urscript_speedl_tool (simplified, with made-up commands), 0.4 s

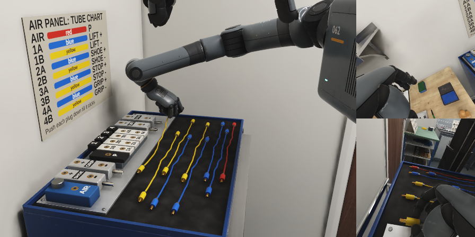R -29 419 1158, 9 92 38, 88 10 -47, 1, tips 17 34 108, 25 58 109, 6 44 68, -13 42 61. L 43 11 321, 0 100 0, 100 0 -1, 96, tips 17 13 122, 29 -106 123, 6 -107 125, -18 -107 121. Base. Camera 453, 0 35 94, 100 0 0

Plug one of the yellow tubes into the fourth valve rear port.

right: speedl(in_tool([-0.035, -0.019, 0.052, -0.04, 0.03, -0.01]), a=5)
right: rq_move(255)
right: set_thumb([0.000, 0.000, 0.000])
right: set_index([0.000, 0.000, 0.000])
right: set_middle([0.000, 0.000, 0.000])
right: set_ring([0.000, 0.000, 0.000])
left: speedl(in_tool([0.000, 0.000, 0.000, 0.00, 0.00, 0.00]), a=5)
left: rq_move(0)
left: set_thumb([0.000, 0.000, 0.000])
left: set_index([0.000, 0.000, 0.000])
left: set_middle([0.000, 0.000, 0.000])
left: set_ring([0.000, 0.000, 0.000])
set_base([0.000, 0.000, 0.000])
